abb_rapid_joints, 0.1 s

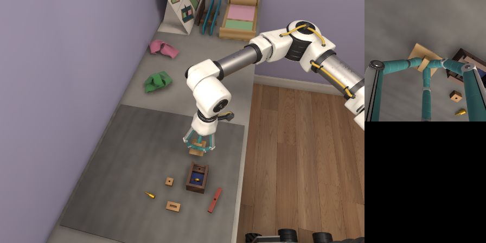R joints 107 59 -100 98 -91 87 138, 566 -293 69, 12 -6 -99, 16 99 -4, 7, tips 0 -13 199, 5 7 198, -5 6 197. Torso joints 279. Camera 548 173 846, 9 -59 -80, -99 -10 -3
MoveAbsJ [107.5,59.2,-99.6,98.0,-91.4,86.6,137.6], vmax, fine, tool0;
g_MoveTo 7.2;
Set_thumb [0.0,-13.4,199.3];
Set_index [4.9,6.6,197.6];
Set_middle [-5.4,6.5,197.3];
Set_torso [278.8];

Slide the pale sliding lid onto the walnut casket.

MoveAbsJ [107.2,59.4,-99.4,101.6,-91.3,86.5,139.8], vmax, fine, tool0;
g_MoveTo 0.0;
Set_thumb [0.0,-1.2,195.2];
Set_index [-2.7,-1.7,193.8];
Set_middle [2.2,-1.6,193.5];
